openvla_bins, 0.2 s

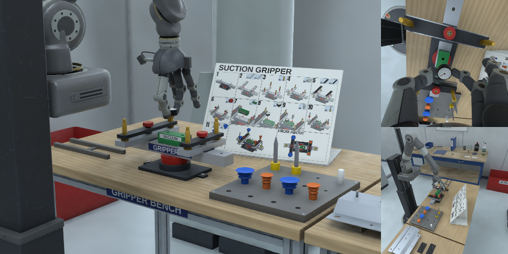R -54 -53 1809, 2 96 27, 47 -25 85, 29, tips 0 -28 175, 30 95 176, 0 25 177, -30 98 176. Base. Camera 555, -1 -97 -24

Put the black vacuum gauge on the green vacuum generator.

121 141 134 128 128 128 25 128 128 128 128 128 128 128 128 128 128 128 128 128 128 128
